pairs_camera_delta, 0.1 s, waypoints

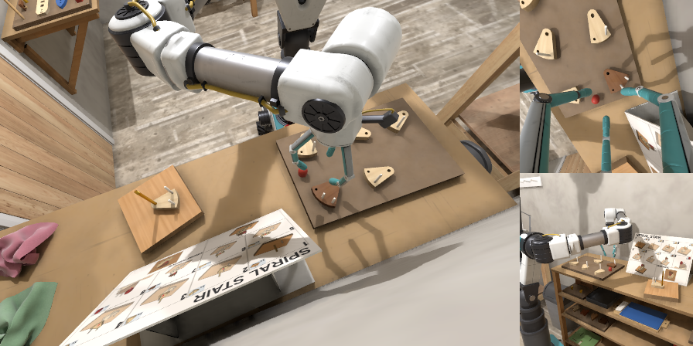R 143 -15 539, 9 42 90, -54 78 -31, 65, tips 0 -39 199, 34 20 199, -34 19 199. Base. Camera 621, -10 -43 -90

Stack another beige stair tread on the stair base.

position x=+141 y=-9 z=+14 rotation rx=-1.5 ry=-5.7 rz=-13.4 grip=+1 thumb thumb_x=+0 thumb_y=+0 thumb_z=+0 index index_x=-1 index_y=+0 index_z=+0 middle middle_x=+0 middle_y=+0 middle_z=+0 | base forward=+0 left=+1 turn_left=+0.0
